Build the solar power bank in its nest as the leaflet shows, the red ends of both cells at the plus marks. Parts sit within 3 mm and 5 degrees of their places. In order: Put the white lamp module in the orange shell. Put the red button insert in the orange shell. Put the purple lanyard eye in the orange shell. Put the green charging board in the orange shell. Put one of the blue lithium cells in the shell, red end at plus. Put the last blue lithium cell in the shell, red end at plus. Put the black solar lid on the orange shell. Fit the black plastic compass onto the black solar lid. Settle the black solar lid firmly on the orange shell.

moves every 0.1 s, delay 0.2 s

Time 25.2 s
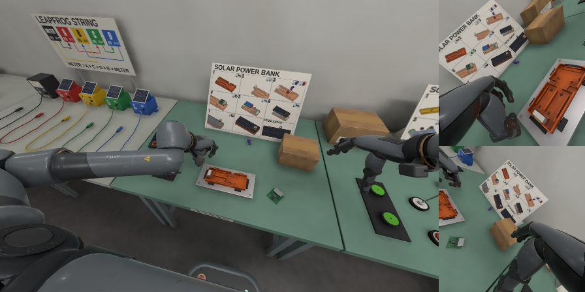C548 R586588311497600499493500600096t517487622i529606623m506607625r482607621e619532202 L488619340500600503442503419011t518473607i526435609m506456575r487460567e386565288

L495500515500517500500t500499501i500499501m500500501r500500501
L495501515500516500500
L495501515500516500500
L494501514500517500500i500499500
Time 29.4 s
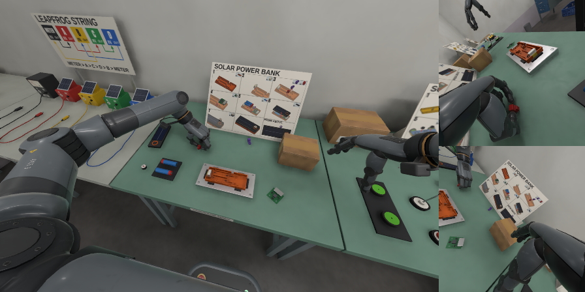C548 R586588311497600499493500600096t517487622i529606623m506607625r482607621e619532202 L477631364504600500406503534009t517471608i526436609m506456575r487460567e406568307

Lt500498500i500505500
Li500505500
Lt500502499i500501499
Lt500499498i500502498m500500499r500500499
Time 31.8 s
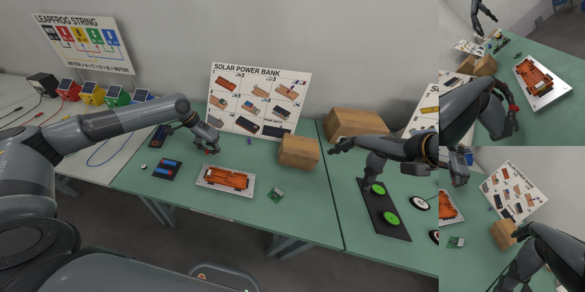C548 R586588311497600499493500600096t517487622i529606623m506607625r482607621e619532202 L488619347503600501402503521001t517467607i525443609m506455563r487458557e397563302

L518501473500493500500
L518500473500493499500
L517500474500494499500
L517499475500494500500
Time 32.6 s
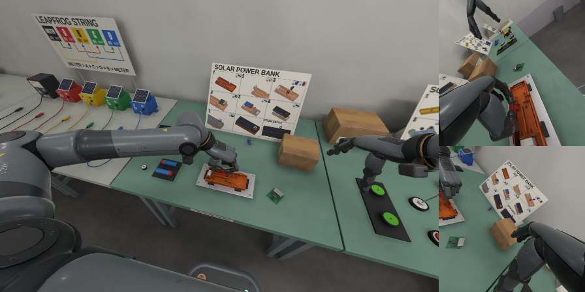C548 R586588311497600499493500600096t517487622i529606623m506607625r482607621e619532202 L504620325503600501400503502001t517467607i525443609m506455563r487458557e395564300

L507510489500497499500
L504508493
L502505496
hold
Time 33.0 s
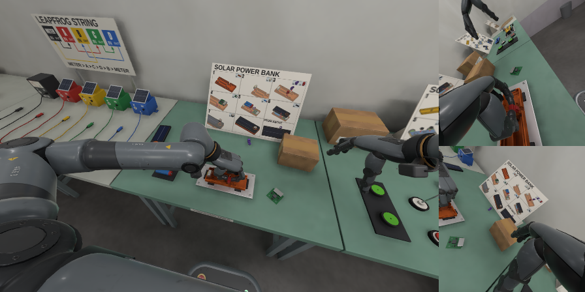C548 R586588311497600499493500600096t517487622i529606623m506607625r482607621e619532202 L509623318504600501400504495001t517467607i525443609m506455563r487458557e396568300

L500501500
hold
hold
hold
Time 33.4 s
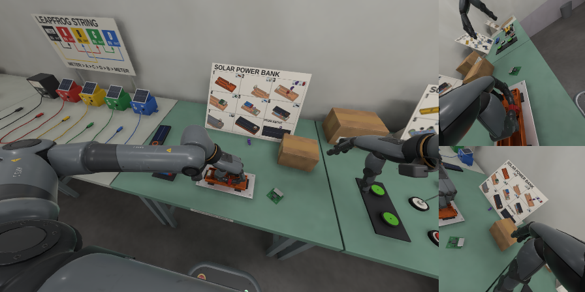C548 R586589311497600499493500600096t517487622i529606623m506607625r482607621e619532202 L509624317504600501400504495001t517467607i525443609m506455563r487458557e396569299

L500500501500499501500
L500501501
hold
L500502500
L500503500
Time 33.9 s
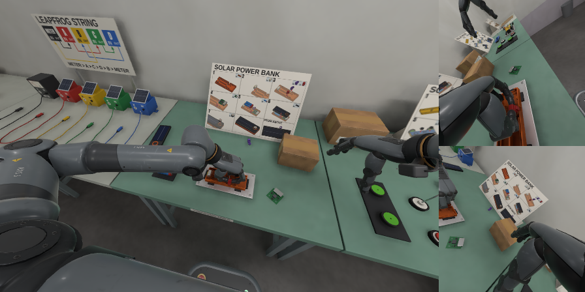C548 R586589311497600499493500600096t517487622i529606623m506607625r482607621e619532202 L509625317503600501400503494001t517467607i525443609m506455563r487458557e397570300

L500503500
L500500500
hold
hold
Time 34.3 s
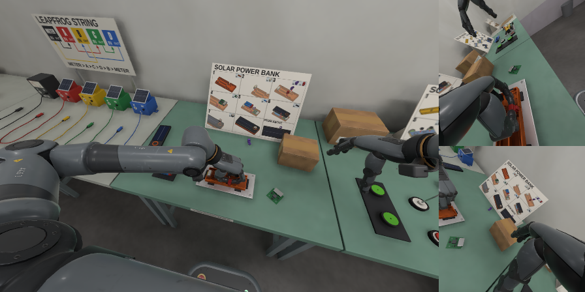C548 R586588311497600499493500600096t517487622i529606623m506607625r482607621e619532202 L509625318503600502400503494001t517467607i525443609m506455563r487458557e397570300

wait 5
L500500499
hold
hold
L501500500
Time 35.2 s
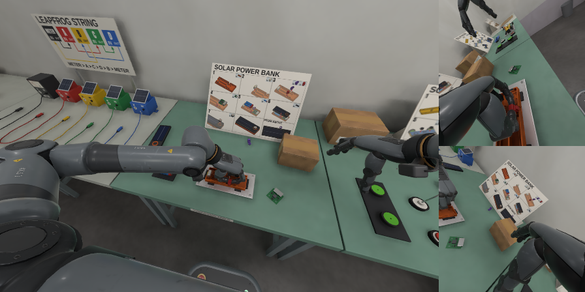C548 R586588311497600499493500600096t517487622i529606623m506607625r482607621e619532202 L509625317503600502400503494001t517467607i525443609m506455563r487458557e397570300

L501501500
hold
L500502500
hold
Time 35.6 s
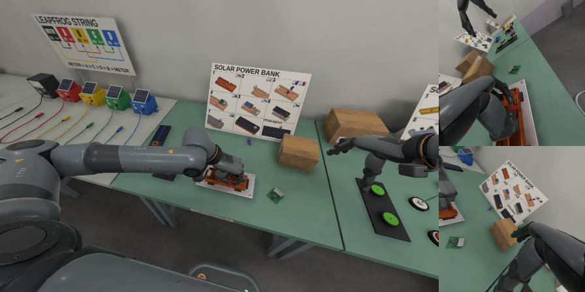C548 R586588311497600499493500600096t517487622i529606623m506607625r482607621e619532202 L509625317503600502400503494001t517467607i525443609m506455563r487458557e397570300

L499501500
L499501500
L500502499
hold
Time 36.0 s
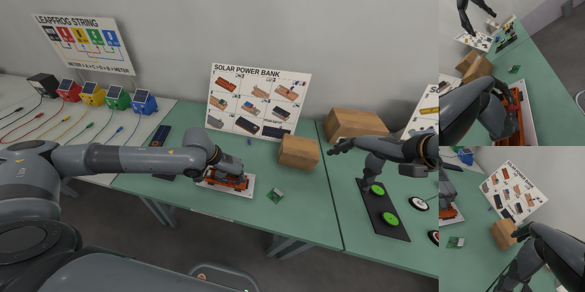C548 R586588311497600499493500600096t517487622i529606623m506607625r482607621e619532202 L509626317503600502400503494001t517467607i525443609m506455563r487458557e397571300

L500501500
L500501500
L500502500
hold
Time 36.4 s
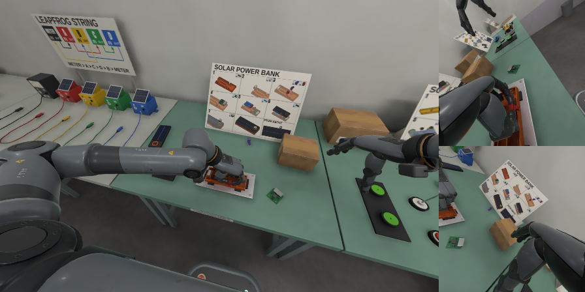C548 R586588311497600499493500600096t517487622i529606623m506607625r482607621e619532202 L509627317503600502400503494001t517467607i525443609m506455563r487458557e397571300

L500500500
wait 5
Lt500496499r500499500
L499500500t500498500i500502499
Lt500501500i500499500r500501500
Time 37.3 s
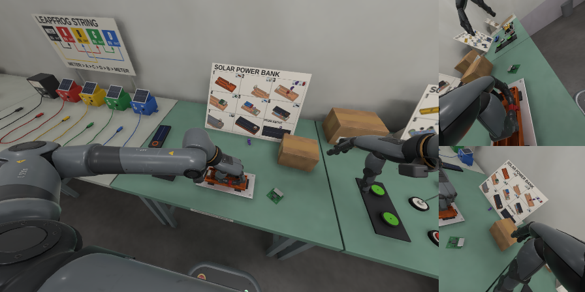C548 R586588311497600499493500600096t517487622i529606623m506607625r482607621e619532202 L509627317503600502400503494001t517467607i525443609m506455563r487458557e397571300

Lr500501500
Lt500502500i500498500
Lt500503500i500498500
Lt500504500i500496500
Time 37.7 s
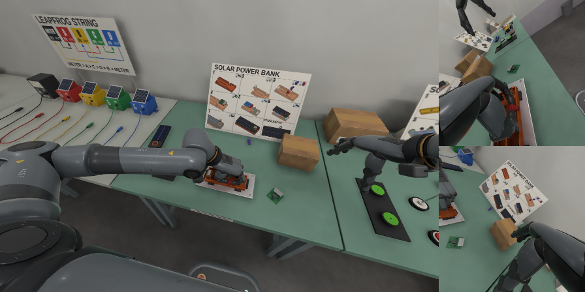C548 R586588311497600499493500600096t517487622i529606623m506607625r482607621e619532202 L509627317503600502400503494003t517468607i525442609m506455563r487458557e397571299

Li500495500m500501503r500501502
Lm500501507r500501505
Lm500502507r500502506
Li500499500m500500507r500501506
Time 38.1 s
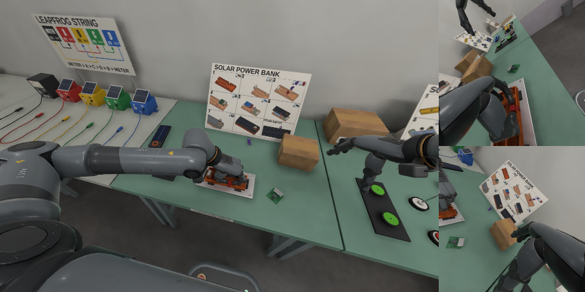C548 R586588311497600499493500600096t517487622i529606623m506607625r482607621e619532202 L509627317503600501400503494008t517471607i525438609m506456565r487459558e397571299

Lm500500505r500500505
L500499500
Lr500500502
Lm500500501
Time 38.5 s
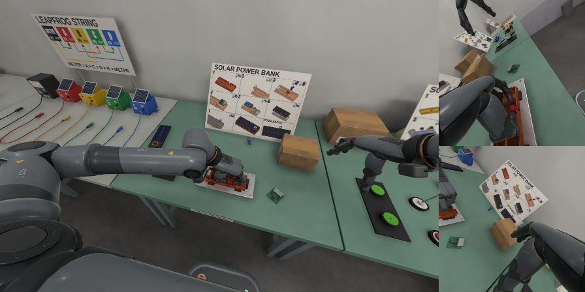C548 R586588311497600499493500600096t517487622i529606623m506607625r482607621e619532202 L509627317503600501400503494009t517472607i526436609m506456574r487460565e397571299

L500499500
L500497500
L500495500
L500494500
L500494500
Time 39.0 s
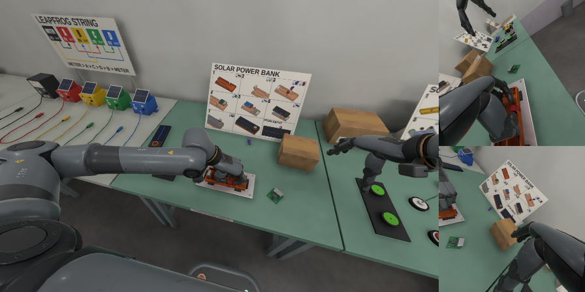C548 R586588311497600499493500600096t517487622i529606623m506607625r482607621e619532202 L509626317503600501400503494009t517472607i526436609m506457575r487460566e397571300

L500494500
L500495500
L500496500
hold
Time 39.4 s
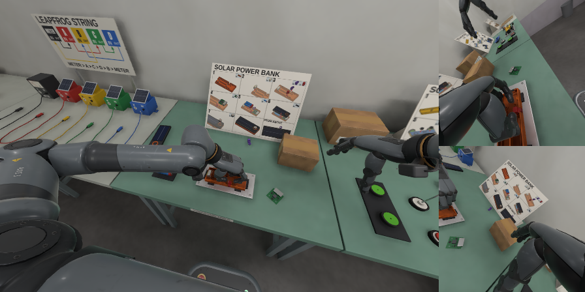C548 R586588311497600499493500600096t517487622i529606623m506607625r482607621e619532202 L509624317503600502400503494009t517472607i526436609m506457575r487460566e397569300

hold
L501498502500499499500
L502495506501498499500
L504493512501497499500
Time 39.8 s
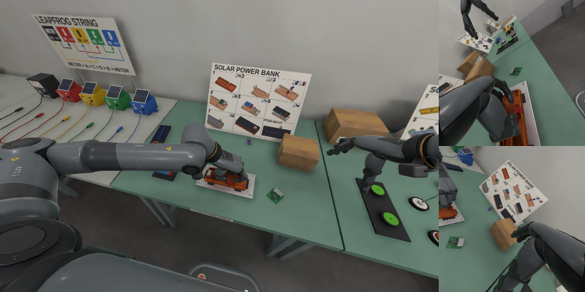C548 R586588311497600499493500600096t517487622i529606623m506607625r482607621e619532202 L509623317503600502400503494009t517472607i526436609m506457575r487460566e397569300

L507491518502496499500
L511494525503495498500
L514498532503493497500
L515500535504493497500
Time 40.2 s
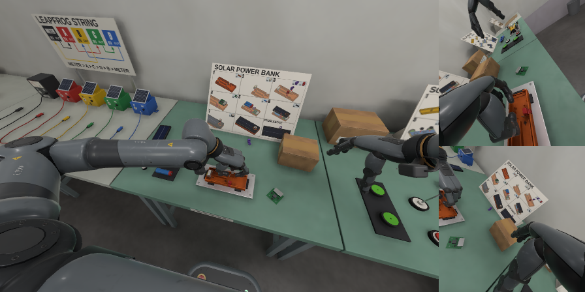C548 R586588311497600499493500600096t517487622i529606623m506607625r482607621e619532202 L511620322504600503401505490009t517472607i526436609m506457575r487460566e398569301

L515500536505493497500
L516501537505493497500
L516501537505493497500
L516501537505493497500
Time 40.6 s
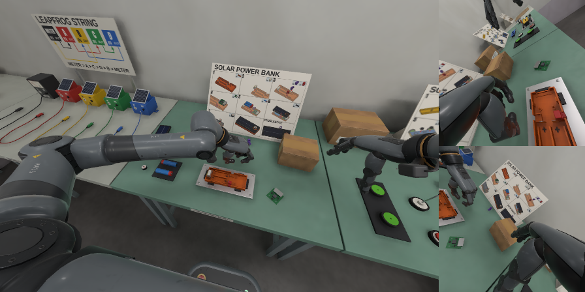C548 R586588311497600499493500600096t517487622i529606623m506607625r482607621e619532202 L517619335507599508402509482009t517472607i526436609m506457575r487460566e405573305

L517501537505493497500
L517501537504493497500
L516502536503494498500
L515503534503495499500
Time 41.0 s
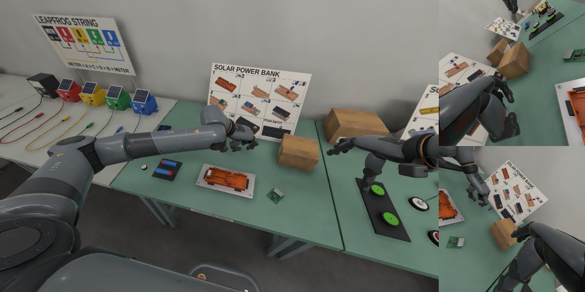C548 R586588311497600499493500600096t517487622i529606623m506607625r482607621e619532202 L526620354510598516405515471009t517472607i526436609m506457575r487460566e414576309

L513505532502495499500e523500509
L511509526502496499500
L508513520501497500500
L504512513501498500500
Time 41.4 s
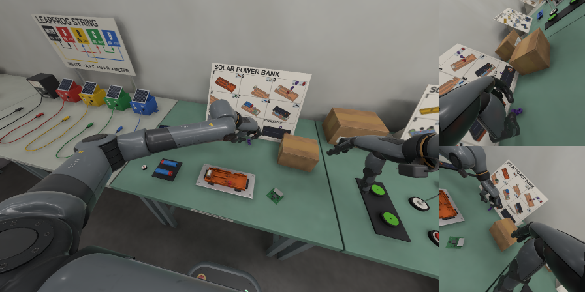C548 R586588311497600499493500600096t517487622i529606623m506607625r482607621e619532202 L532622369511597520408518464009t517472607i526436609m506457575r487460566e424578313

L502508508
L501504503500499500500
L500501501
hold
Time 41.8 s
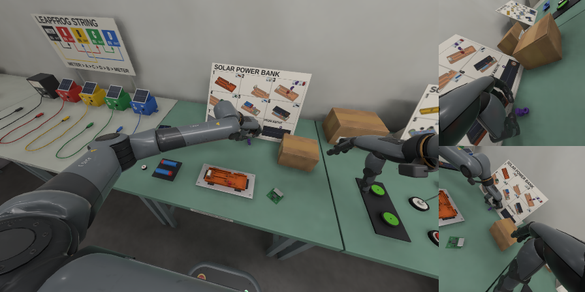C548 R586589311497600499493500600096t517487622i529606623m506607625r482607621e619532202 L535626375510597521410518461009t517472607i526436609m506457575r487460566e429579314

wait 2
L500501500
L500502500
L500504499
L500506499
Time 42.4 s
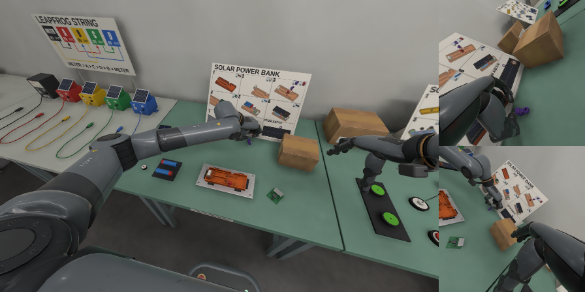C548 R586588311497600499493500600096t517487622i529606623m506607625r482607621e619532202 L535627376510597521410518461009t517472607i526436609m506457575r487460566e430579315

L500506500
L500506500
L500505500
L500504500
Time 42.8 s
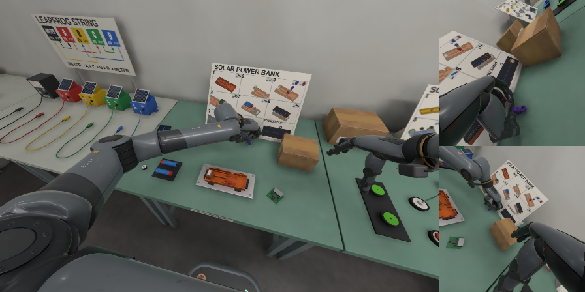C548 R586588311497600499493500600096t517487622i529606623m506607625r482607621e619532202 L535629376510597521410518461009t517472607i526436609m506457575r487460566e430580314

L500503500
L500503500
hold
hold
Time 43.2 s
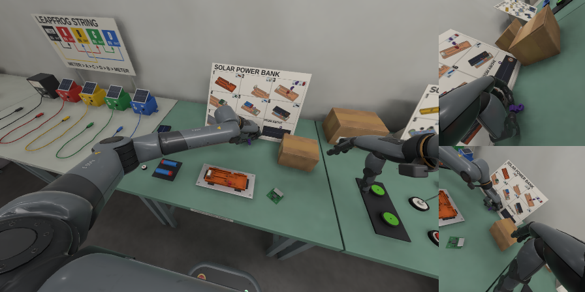C548 R586588311497600499493500600096t517487622i529606623m506607625r482607621e619532202 L535631376510597521410518461009t517472607i526436609m506457575r487460566e431581314

hold
Lt500496500i499505500
hold
Li499505500
Lt500498500i499505500
Li499505500
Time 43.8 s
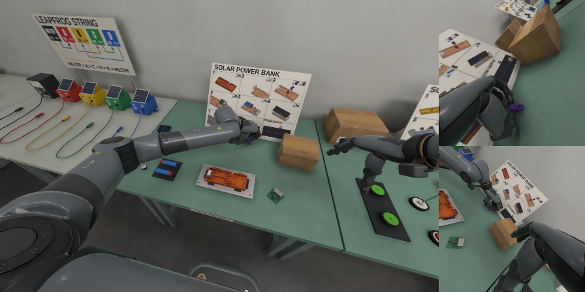C548 R586588311497600499493500600096t517487622i529606623m506607625r482607621e619532202 L535631376510597521410518461005t517469607i525440609m506457575r487460566e431581314

Lt500498500i500503500
Lt501500500i500501499
Lt501497498i500503497m500500497r500499498
Lt501496498i500504497r500500497
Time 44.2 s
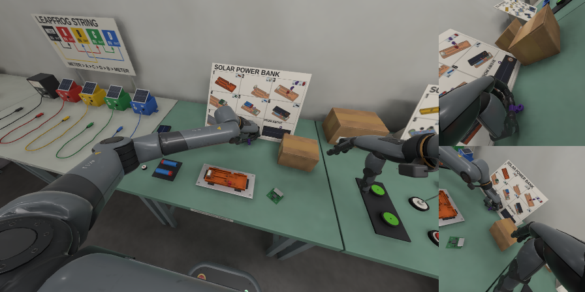C548 R586588311497600499493500600096t517487622i529606623m506607625r482607621e619532202 L535631376510597521410518461001t517468607i525444609m506457575r487460566e431581314

Lm500500497
Lt501495498i500505498m500500497r500500497
L500499500m500500497r500500497
L500497500m500500497
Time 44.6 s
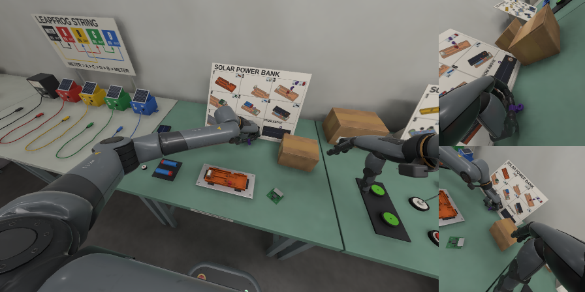C548 R586588311497600499493500600096t517487622i529606623m506607625r482607621e619532202 L535631376510597521410518461001t517468607i525444608m506456572r487460564e431581314

L500494500m500500497r500500497
L499490499
L499487497500501500500m500500497r500499497
L498486495500504500500
